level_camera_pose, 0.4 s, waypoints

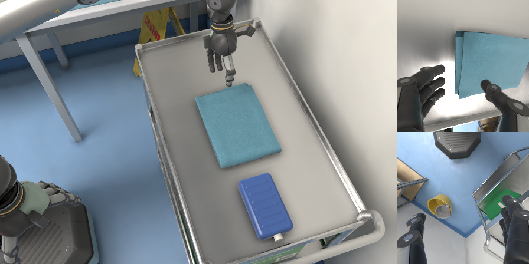R -296 698 211, 0 100 0, 46 0 89, 126, tips 0 -75 145, 23 74 147, 0 74 147, -23 74 147. L 70 871 721, 7 97 -25, 29 -26 -92, 61, tips 0 40 145, 23 -38 146, 0 -38 146, -23 -38 146. Camera 1812, 0 86 51, 100 1 0
R426675303500600500546500589126t500500500i500500500m500500500r500500500 L518718430507597475529474408061t500500500i500500500m500500500r500500500

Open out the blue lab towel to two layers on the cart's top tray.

L517730427520596483525478406061
